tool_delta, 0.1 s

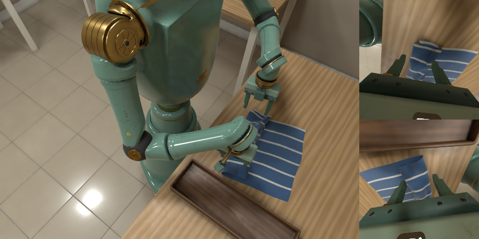R 181 811 370, 12 99 11, -89 5 46, 68. L 284 811 573, -2 99 -16, 89 -6 -45, 67. Base. Camera 878, 0 84 54, 100 0 0

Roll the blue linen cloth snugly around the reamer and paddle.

R505512519504507499497 L506487519496508500499 B500500500
